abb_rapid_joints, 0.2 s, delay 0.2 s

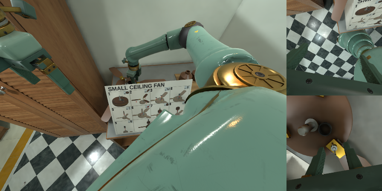R joints 91 55 -113 87 110 -76 37, 488 -362 890, 0 0 -100, 30 -95 0, 40. L joints 120 12 -89 92 153 -117 58, 404 -4 1208, 0 0 -100, -89 -46 0, 110. Torso joints 371. Base. Head -46 54. Camera 106 -52 1397, 40 -42 -81, -72 -70 0
T_ROB_R: MoveAbsJ [91.5,54.6,-112.6,87.4,110.0,-75.5,37.0], vmax, fine, tool0;
T_ROB_R: g_MoveTo 40.4;
T_ROB_L: MoveAbsJ [119.9,11.6,-88.8,92.4,153.2,-116.6,58.1], vmax, fine, tool0;
T_ROB_L: g_MoveTo 110.0;
Set_torso [370.5];
Set_base [0.0,0.0,0.0];
Set_head [-45.8,54.5];

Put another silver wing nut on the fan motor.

T_ROB_R: MoveAbsJ [93.9,55.8,-112.2,89.4,111.5,-78.4,38.5], vmax, fine, tool0;
T_ROB_L: MoveAbsJ [119.9,11.7,-88.8,92.5,153.2,-116.6,58.2], vmax, fine, tool0;
